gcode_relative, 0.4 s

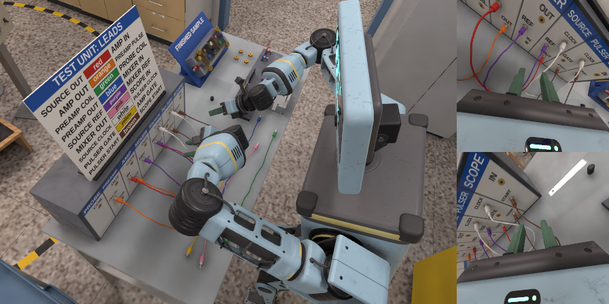R 522 -239 1001, 74 8 -67, -31 -84 -45, 32. L 527 -24 1026, 72 1 -70, 29 -91 29, 32. Base. Camera 256 506 1895, 14 -55 -82, -92 -38 10

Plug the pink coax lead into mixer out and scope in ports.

T1 G91 G1 X-39.7 Y-4.2 Z-9.6 A-4.8 B3.9 C-15.2 S31.7
T2 G91 G1 X-41.2 Y63.9 Z-19.2 A3.4 B2.3 C15.8 S31.7
